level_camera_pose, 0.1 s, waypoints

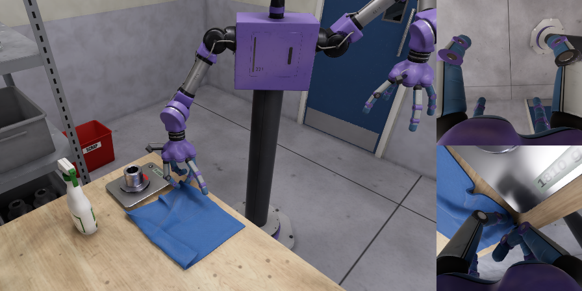R -140 795 904, 5 97 -25, 74 13 66, 22, tips 0 -19 177, -25 0 113, 0 23 179, -140 0 160. L 633 517 972, 0 100 0, -100 0 5, 195, tips 0 110 179, 110 0 179, 0 -110 179, -110 0 179. Camera 816, 0 57 82, 100 0 0
R465699476505597475574513566022t500500500i500500500m500500500r500500500 L658629493500600500400500505195t500500500i500500500m500500500r500500500

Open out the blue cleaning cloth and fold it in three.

R465699476505597474574513566026t500497499m498502503
